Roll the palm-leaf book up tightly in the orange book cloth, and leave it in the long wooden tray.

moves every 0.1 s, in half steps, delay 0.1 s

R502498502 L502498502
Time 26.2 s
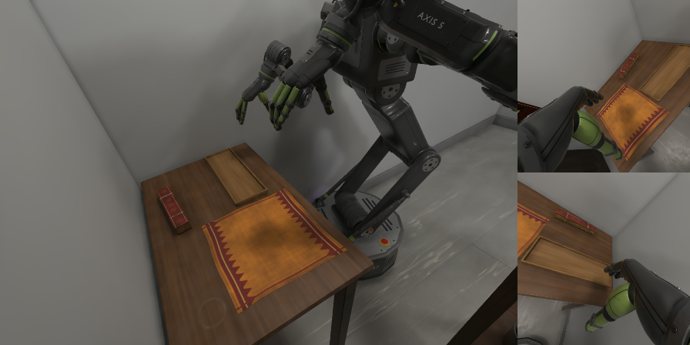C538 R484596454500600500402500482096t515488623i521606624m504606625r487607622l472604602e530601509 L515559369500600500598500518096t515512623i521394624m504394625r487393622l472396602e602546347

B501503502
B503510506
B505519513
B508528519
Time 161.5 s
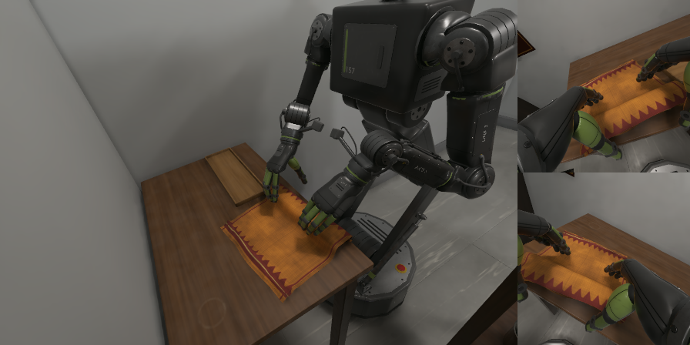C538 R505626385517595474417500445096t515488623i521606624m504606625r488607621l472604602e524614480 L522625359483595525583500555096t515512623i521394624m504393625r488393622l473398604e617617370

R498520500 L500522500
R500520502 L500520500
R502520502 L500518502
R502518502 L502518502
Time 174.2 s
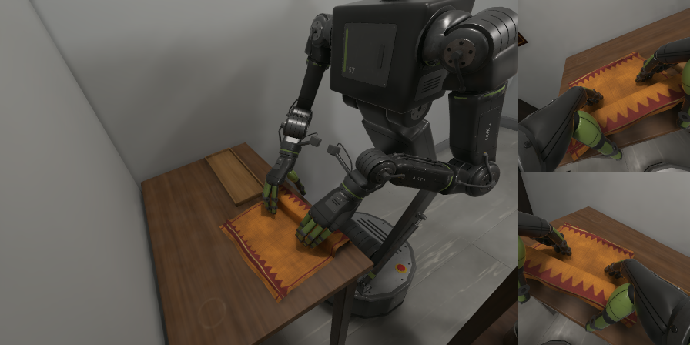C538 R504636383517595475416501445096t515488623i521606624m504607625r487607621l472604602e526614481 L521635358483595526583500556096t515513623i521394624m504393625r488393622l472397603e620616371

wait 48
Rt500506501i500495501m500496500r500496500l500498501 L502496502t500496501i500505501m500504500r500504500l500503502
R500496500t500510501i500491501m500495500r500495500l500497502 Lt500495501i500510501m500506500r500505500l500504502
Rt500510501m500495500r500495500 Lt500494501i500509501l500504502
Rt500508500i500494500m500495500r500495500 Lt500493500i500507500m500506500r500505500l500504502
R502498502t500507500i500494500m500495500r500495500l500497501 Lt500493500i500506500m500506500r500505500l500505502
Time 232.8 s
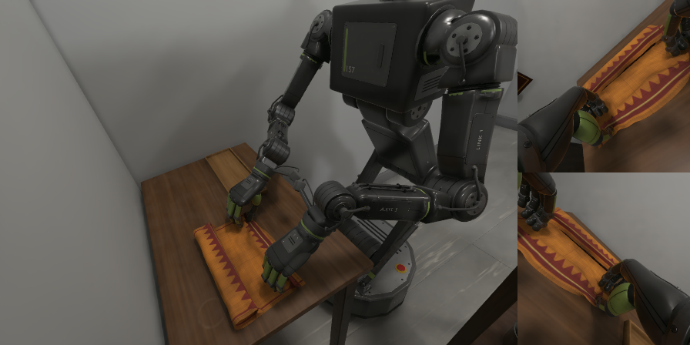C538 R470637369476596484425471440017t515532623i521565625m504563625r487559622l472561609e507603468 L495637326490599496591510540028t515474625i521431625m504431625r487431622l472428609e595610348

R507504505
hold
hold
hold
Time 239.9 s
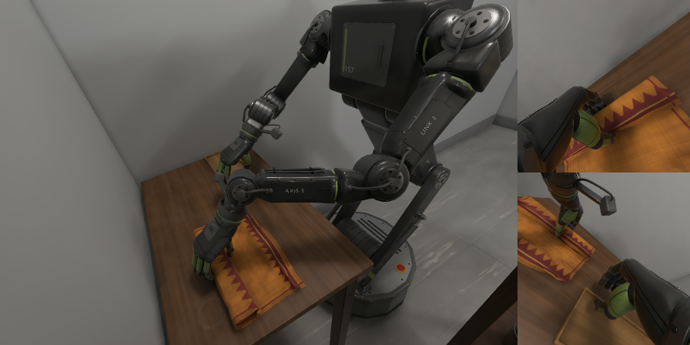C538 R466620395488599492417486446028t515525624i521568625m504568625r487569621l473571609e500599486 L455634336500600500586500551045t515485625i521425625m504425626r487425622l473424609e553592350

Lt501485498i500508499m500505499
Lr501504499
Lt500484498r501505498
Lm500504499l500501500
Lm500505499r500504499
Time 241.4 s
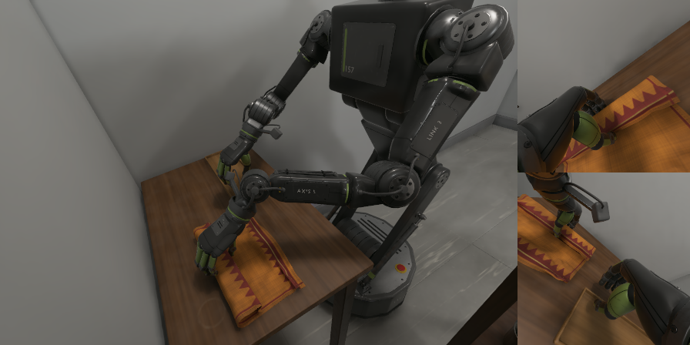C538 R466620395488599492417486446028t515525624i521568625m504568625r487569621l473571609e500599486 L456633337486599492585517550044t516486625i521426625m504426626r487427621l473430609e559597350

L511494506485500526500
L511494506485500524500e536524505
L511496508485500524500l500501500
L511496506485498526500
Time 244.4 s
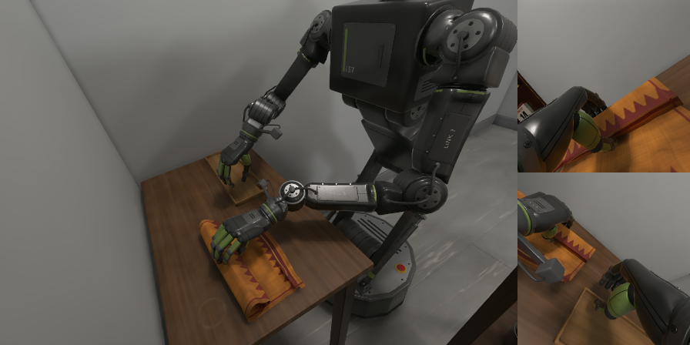C538 R466620395488599492417486446028t515525624i521568625m504568625r487569621l473571609e500599486 L460631339445576467565565539048t513494624i521431625m504431625r488428621l473431609e579610355

Lt500496501
Lt500498500
Lt500499500
hold
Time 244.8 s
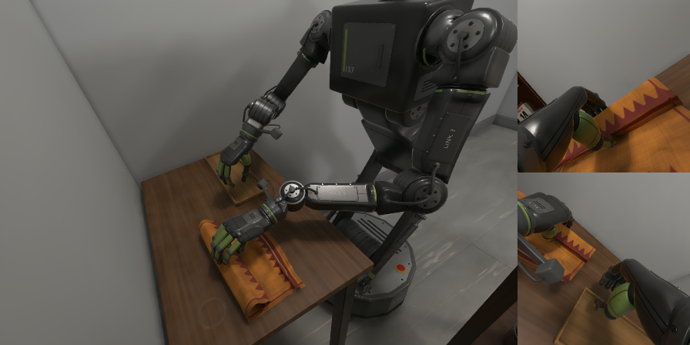C538 R466620395488599492417486446028t515525624i521568625m504568625r487569621l473571609e500599485 L460631339445576467566565539046t513491625i521430625m504431625r488428621l473431609e579610355

hold
Li500496500m500496500r500496500l500495500
hold
Li500495500m500496500l500495500
Li500496500m500496500l500495500
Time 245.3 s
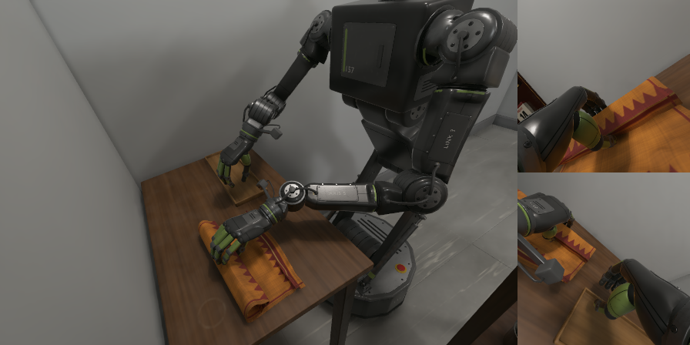C538 R466620395488599492417486446028t515525624i521568625m504568625r487569621l473571609e500599485 L460632339445576467566565539048t513491625i521427625m504427625r488424621l473427609e579610355

hold
Ll500496500
hold
hold
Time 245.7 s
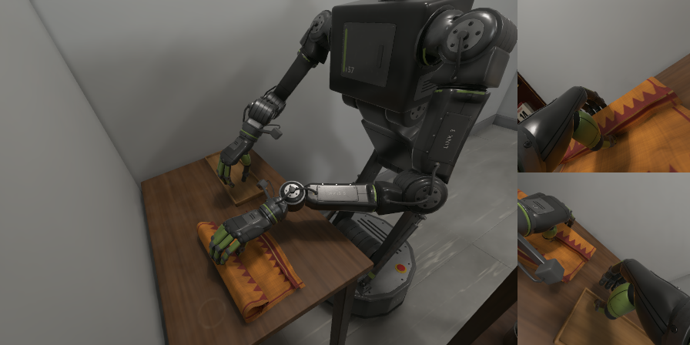C538 R466620395488599492417486446028t515525624i521568625m504568625r487569621l473571609e500599485 L460632339445576467566565539051t513490625i521424625m504424625r488424621l473422609e579610355

hold
L502496500500500498500
L502496500503500496500
L502494500506500491500
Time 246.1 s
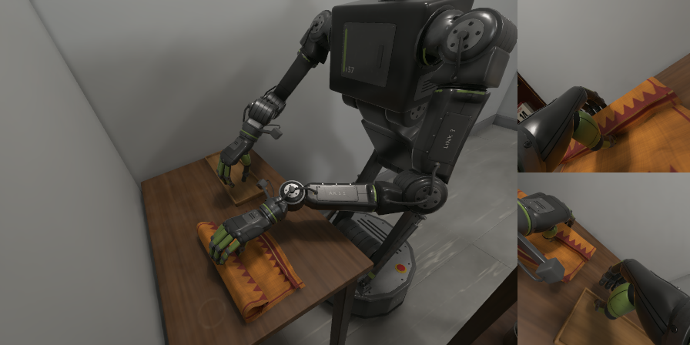C538 R466620395488599492417486446028t515525624i521568625m504568625r487569621l473571609e500599486 L460631339445577467566564539052t513490625i521423625m504424625r488424621l473421609e579610355

L500492500509500485500
L500490500510500482500
L504500501497500504500
hold
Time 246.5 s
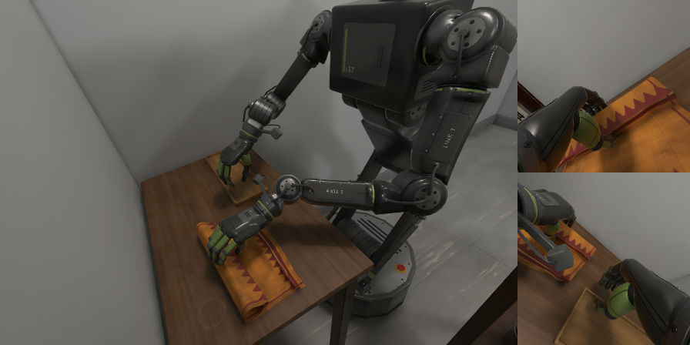C538 R466620395488599492417486446028t515525624i521568625m504568625r487569621l473571609e500599486 L460630339453583471571556543052t513490625i521423625m504424625r488424621l473421609e577608352

L504502503
L500494500500500502500
hold
L502500500
hold
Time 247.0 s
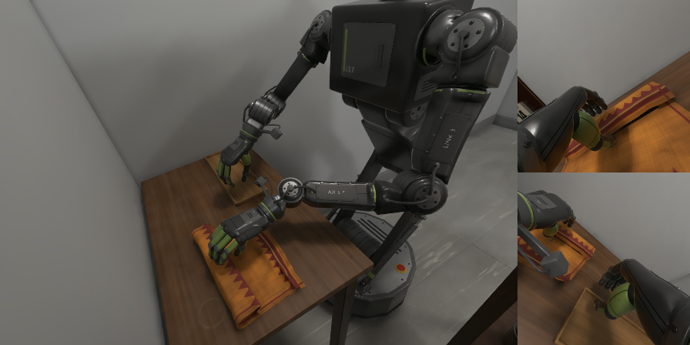C538 R466620395488599493417486446028t515525624i521568625m504568625r487569621l473571609e500599486 L460631339449580469569560541052t513490625i521423625m504424625r488424621l473421609e578609354

hold
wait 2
L500498500500500498500t502503499i500490500m500489500r500489500l500489500
L498496498503500495500
L495496495506500489500t501503500i500491500
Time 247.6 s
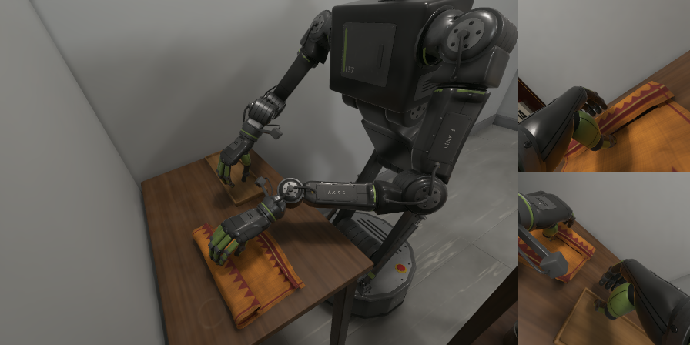C538 R466620395488599492417486446028t515525624i521568625m504568625r487569621l473571609e500599486 L460631339449580469569559541054t514491625i521422625m504422625r488422622l473418610e578609354

L493496493509500484500
L491496492512500480500
L491498492515500476500
L491500494517500475500
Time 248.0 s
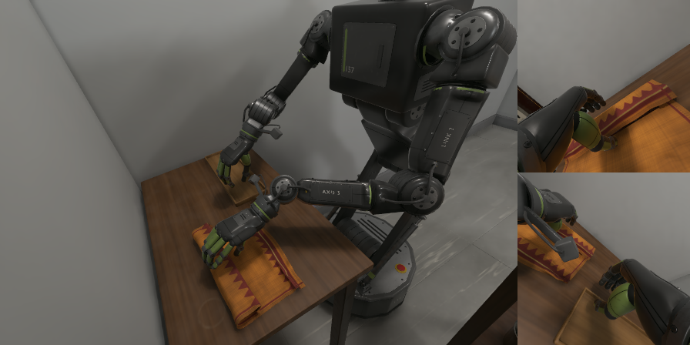C538 R466620395488599492417486446028t515525624i521568625m504568625r487569621l473571609e500599486 L459631338459588475575548545066t515494624i521413625m504413625r488413621l473411609e573606351

L489500496516500473500
L491500496516500473500
L491500494515500474500
L491502494515500476500
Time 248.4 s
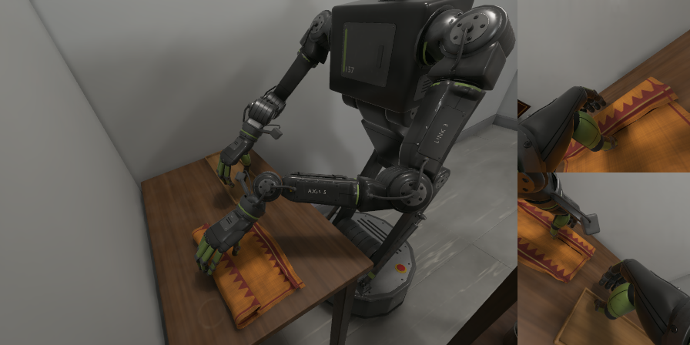C538 R466620395488599492417486446028t515525624i521568625m504568625r487569621l473571609e500599486 L457632337478597487583526550066t514494625i521413625m504413625r488413621l473411609e564600348

L493502495514500478500
L495504497512500482500
L496502497509500485500
L500500498504500491500
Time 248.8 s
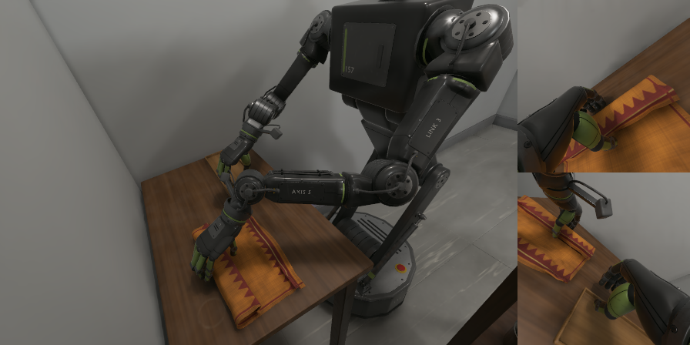C538 R466620395488599492417486446028t515525624i521568625m504568625r487569621l473571609e500599486 L455634336495600497586506551066t514494625i521413625m504413625r488413621l473411609e556593348

L500498500501500496500
L502500500
hold
hold
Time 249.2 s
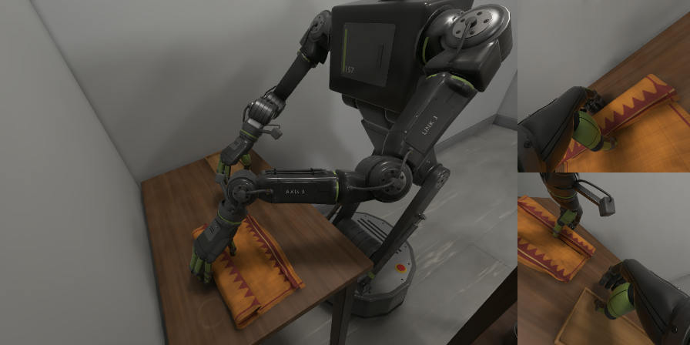C538 R466620395488599492417486446028t515525624i521568625m504568625r487569621l473571609e500599486 L455634336499600499586501551066t514494625i521413625m504413625r488413621l473411609e553591349

Lt502488500i500506500m500504501r499506500l499498499
hold
Lt502489500
Lt502489500i500505500m500505500r500505500l499498499
Lt501490500i500504500m500505500r500504500
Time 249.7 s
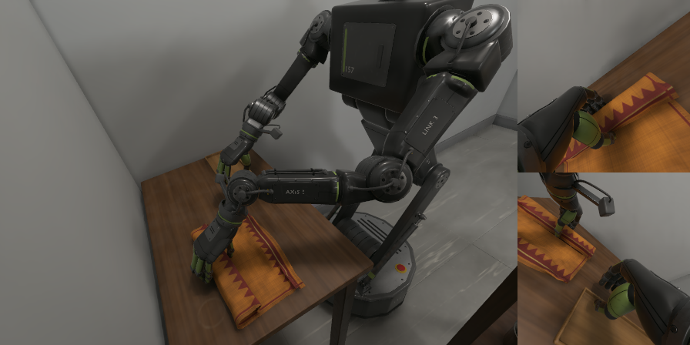C538 R466620395488599492417486446028t515525624i521568625m504568625r487569621l473571609e500599486 L455634336499600499586501551051t516484625i521419625m504417626r487418621l473412610e553591349

Li500504500m500505500r500504500l500498499
Lt501493499i500504500m500505500r500504500
Lt501491499m500505500r500504500l500498499
Lt501489499r500504500
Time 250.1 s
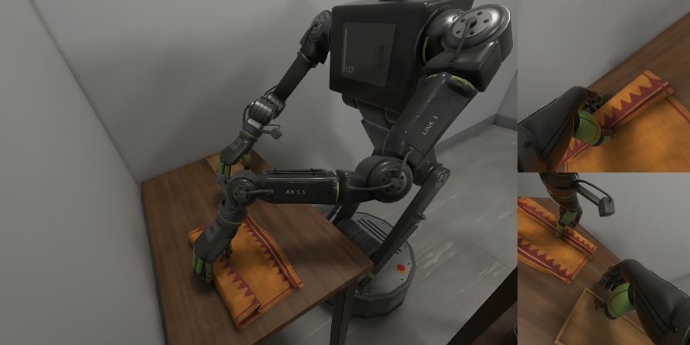C538 R466620395488599492417486446028t515525624i521568625m504568625r487569621l473571609e500599486 L455634336499600499586501551044t517480625i521420625m504421626r487423622l474415610e553591349

Lt500489499i500505500m500505499l499498500
Lm500505499
Lt499489499
Li500506500l500498499
Lt498489498l500498499
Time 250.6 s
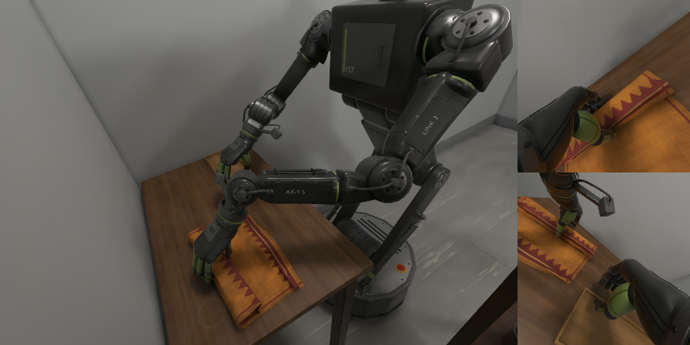C538 R466620395488599492417486446028t515525624i521568625m504568625r487569621l473571609e500599486 L455634336499600499586501551044t517480626i521421626m503422626r487424622l472413610e553591349

Lt497489498
L502498500500502500500m501505499l500499500
L498498498500506500500i501506499r501503500l501501500
L497498495500508500500l501500500
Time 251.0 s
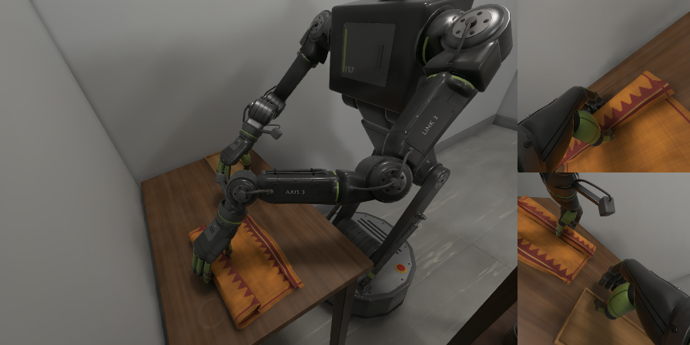C538 R466620395488599492417486446028t515525624i521568625m504568625r487569621l473571609e500599486 L455634336499600499586501550044t515481626i521421626m504422626r487424622l472411609e553591349

L496498497500508500500t499488499i500506499m500505499
L496496497500506500500t499488499l500500501
L500496500500504502500i499506499l499500500
L502498500497504505500
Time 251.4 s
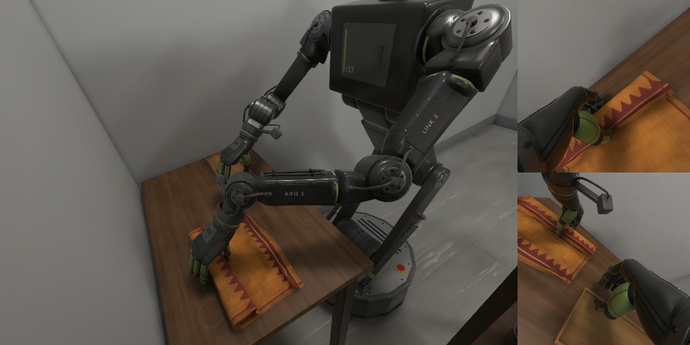C538 R466620395488599492417486446028t515525624i521568625m504568625r487569621l473571609e500599486 L454634335500600500589500546044t515481626i522422626m504423626r488425622l473411609e552590348

L505496503494502511500t499489498i499506499l500498499e516510491
L507496504491502515500l500498499
L509496504488500520500
L509494506487500524500t500487498
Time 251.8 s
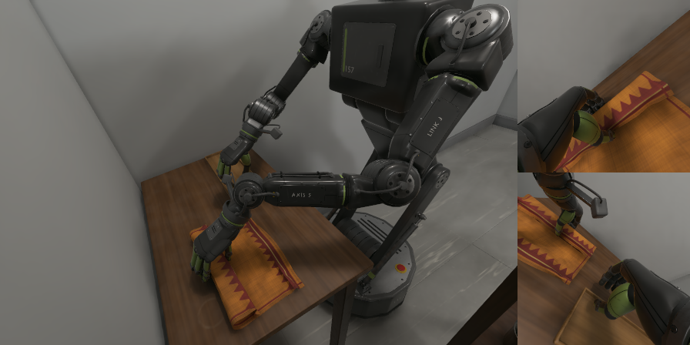C538 R466620395488599492417486446028t515525624i521568625m504568625r487569621l473571609e500599486 L454634335491599494589511544044t514482626i521422625m504423626r488425622l473415610e556592346

L511494506485500526500i500505500l500498500
L511496506485500526500t500486498i501505500
L511496506485500526500
L511498506485500526500l500498499
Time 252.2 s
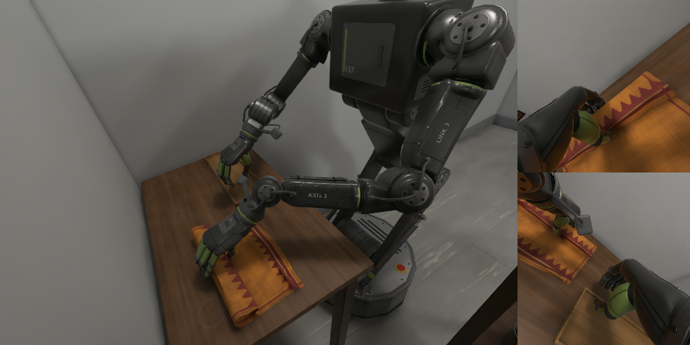C538 R466620395488599492417486446028t515525624i521568625m504568625r487569621l473571609e500599486 L456633336472595483585532542044t514481626i521422626m504423626r488425622l473414610e565599347

L511498506485500526500t501486498l499497499
L511498506485500524500i500506499
L511500508488500520500l500499500
L509500506489500516500i499506499
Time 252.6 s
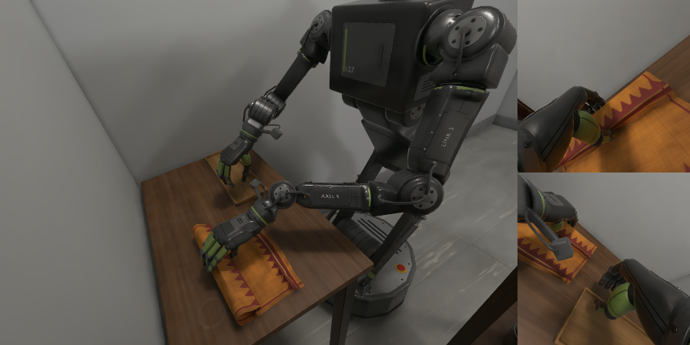C538 R466620395488599493417486446028t515525624i521568625m504568625r487569621l473571609e500599486 L457633337456585473577552537044t515481626i522422626m504423626r488425622l472411609e573606351

L505498503492500511500
L504498501497500505500l500499500
L502498500
Ll499498499
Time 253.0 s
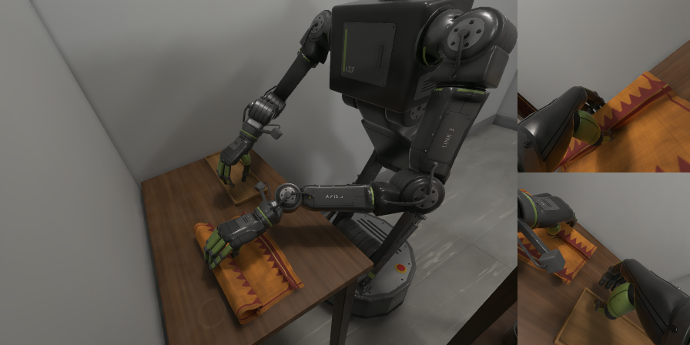C538 R466620395488599492417486446028t515525624i521568625m504568625r487569621l473571609e500599486 L458633338450581469573558534044t515481626i521422625m504423626r488425622l473411609e577608354

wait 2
Lt497508499i499505499m500501499r500499499l500498499
Lt497511499
Lt497511499l500498499
Lt499511499i501500500
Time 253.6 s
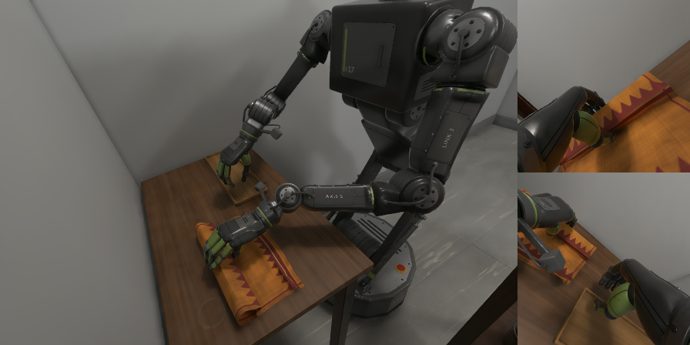C538 R466620395488599492417486446028t515525624i521568625m504568625r487569621l473571609e500599486 L458633338450581469573559534046t513485625i520424625m504424625r488425621l473413610e576608354

Lt500511499i501498501l499498499
Lt500511499i501497501
Ll500498500
Lt502509499
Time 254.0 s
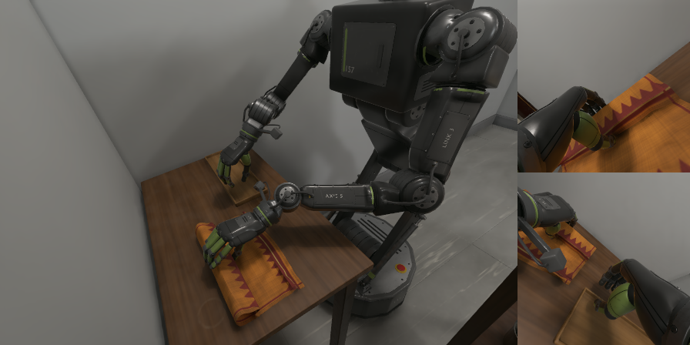C538 R466620395488599492417486446028t515525624i521568625m504568625r487569621l473571609e500599486 L457632337450581469573559534052t512490625i521423626m504424625r488424621l473415610e576608354

hold
Lt503508499l499498499
Lt503508500l499498499
hold
